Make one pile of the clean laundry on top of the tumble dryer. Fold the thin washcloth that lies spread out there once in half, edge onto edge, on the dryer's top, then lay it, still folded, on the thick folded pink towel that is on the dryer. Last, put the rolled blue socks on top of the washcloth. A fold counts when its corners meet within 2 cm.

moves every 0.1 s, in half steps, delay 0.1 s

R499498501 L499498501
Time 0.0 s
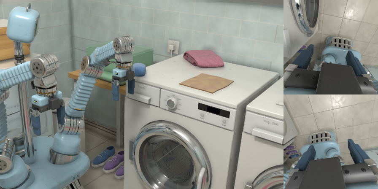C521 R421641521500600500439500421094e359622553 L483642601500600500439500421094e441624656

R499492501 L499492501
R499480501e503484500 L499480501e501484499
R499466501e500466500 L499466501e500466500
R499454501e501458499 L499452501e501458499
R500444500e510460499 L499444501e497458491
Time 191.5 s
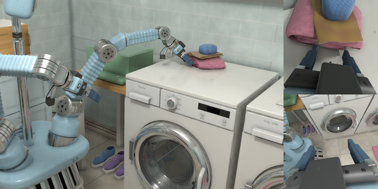C521 R453618544547564561579500439094e357599546 L569631708569571516523500403072e456607669

L441468484
L437462483500500500510
L435454481
L437446480499500501508
L440442483
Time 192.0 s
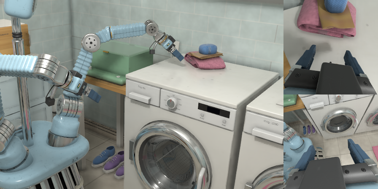C521 R453618544547564561579500439094e358599546 L553621703569570516523500403089e438600681

L440442486500498500503
L451450489
L463462491
L480478494
hold
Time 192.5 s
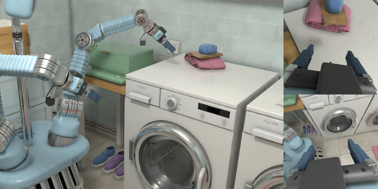C521 R453618544547564561579500439094e358599546 L542610700569570517523500403094e429603693

L497496500
hold
hold
hold
hold
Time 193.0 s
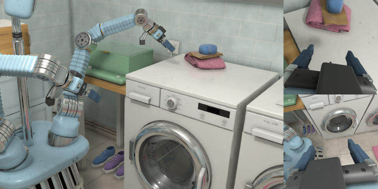C521 R453618544547564561579500439094e358599546 L541610700569570517523500403094e429603693

hold
hold
hold
hold
hold
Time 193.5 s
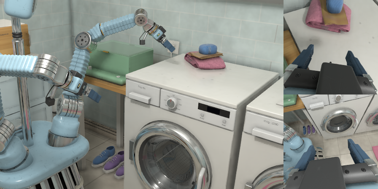C521 R453618544547564561579500439094e357599546 L541610700569570517523500403094e429603693

hold
hold
hold
hold
hold
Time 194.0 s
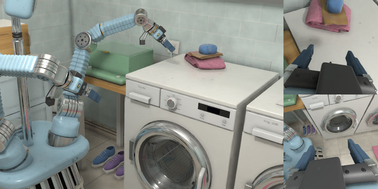C521 R453618544547564561579500439094e357599546 L541610700569570517523500403094e429603693

done
